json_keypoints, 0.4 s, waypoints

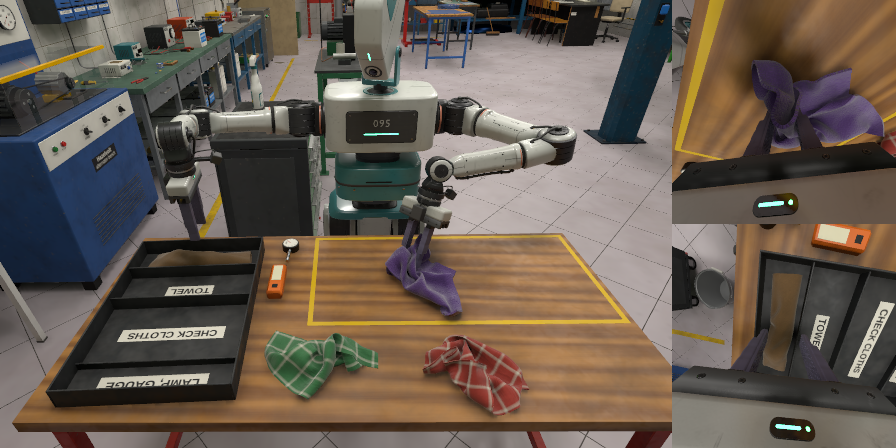R 392 -495 960, -8 -1 -100, 100 5 -8, 60. L 389 70 843, 26 -25 -93, 71 70 0, 35. Base. Camera 1299 -106 1535, -85 -2 -53, -1 100 -2
{"right": {"points": [401.1, -494.0, 1079.5, 352.0, -497.2, 962.9, 431.8, -492.8, 956.8]}, "left": {"points": [358.3, 100.0, 955.3, 408.7, 89.1, 843.4, 369.3, 50.0, 843.3]}, "base": [0.0, 0.0, 0.000]}

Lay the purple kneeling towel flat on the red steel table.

{"right": {"points": [401.1, -494.2, 1079.3, 352.0, -497.3, 962.8, 431.8, -492.9, 956.6]}, "left": {"points": [344.2, 56.0, 953.4, 392.3, 38.7, 841.5, 349.0, 5.6, 841.3]}}
